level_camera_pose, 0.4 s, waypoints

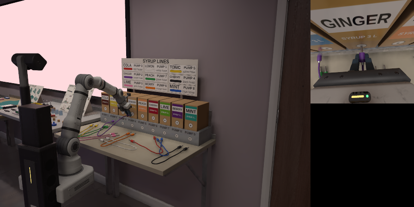R -213 502 2039, 33 84 43, 79 1 -61, 17. Base. Camera 639, 0 20 98, 100 0 0
R447626760533584543579501439017 B500500500

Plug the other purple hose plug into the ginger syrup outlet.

R449626762532584543579501439000
